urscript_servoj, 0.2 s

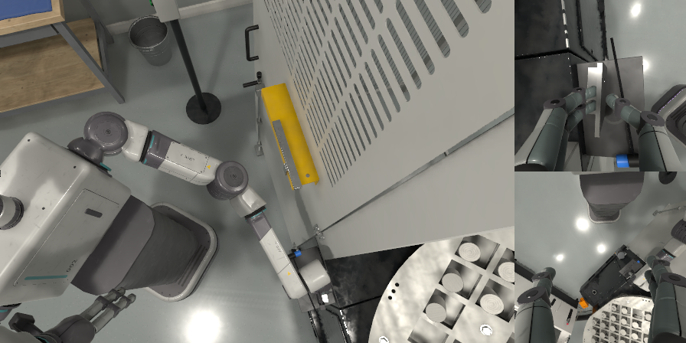R joints 141 32 -82 105 142 -108 -5, 328 -73 656, 0 0 -100, 0 100 0, 126, tips 0 -75 146, 12 74 147, -12 74 147. L joints 61 17 -74 50 60 -60 69, 736 204 40, 28 -9 -95, -78 -60 -17, 10, tips 0 17 145, 12 -10 147, -12 -10 147. Torso joints 390. Camera 519 156 1270, -15 26 -96, 87 49 -1
servoj([2.4641, 0.5554, -1.4341, 1.8255, 2.4835, -1.8826, -0.0895]) # right
rq_move(0) # right
set_thumb([0.000, -0.075, 0.146]) # right
set_index([0.012, 0.074, 0.147]) # right
set_middle([-0.012, 0.074, 0.147]) # right
servoj([1.0715, 0.3046, -1.2872, 0.8641, 1.0425, -1.0437, 1.1981]) # left
rq_move(235) # left
set_thumb([0.000, 0.017, 0.145]) # left
set_index([0.012, -0.010, 0.147]) # left
set_middle([-0.012, -0.010, 0.147]) # left
set_torso([0.390])

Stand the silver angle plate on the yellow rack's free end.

rq_move(249) # left
set_thumb([0.000, 0.012, 0.145]) # left
set_index([0.012, -0.010, 0.146]) # left
set_middle([-0.012, -0.005, 0.147]) # left
